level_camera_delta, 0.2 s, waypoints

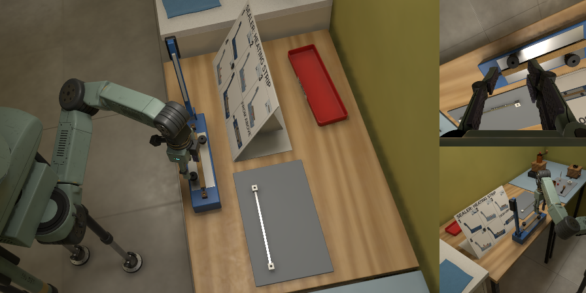R -230 1206 637, 0 100 0, 23 0 97, 47. Base. Camera 1351, -10 86 50, 99 12 0

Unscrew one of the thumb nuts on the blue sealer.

R501518501500505500497
